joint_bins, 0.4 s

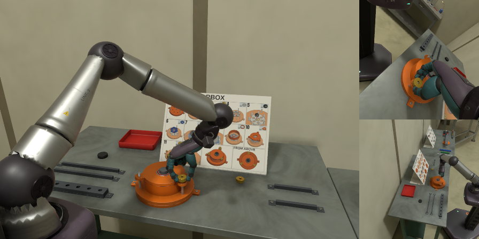R joints 7 57 -50 84 -125 -97 12, 437 -214 88, 0 -1 -100, -15 99 -1, 21, tips 14 28 124, 24 64 125, 7 65 125, -10 41 63, -21 39 57. Torso joints 717. Base. Camera -298 -445 586, 89 29 -36, 30 -95 -1

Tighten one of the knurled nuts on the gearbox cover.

110 105 109 194 206 188 217 16 128 133 126 127 126 128 127 125 127 128 128 125 128 129 126 127 128 128 128
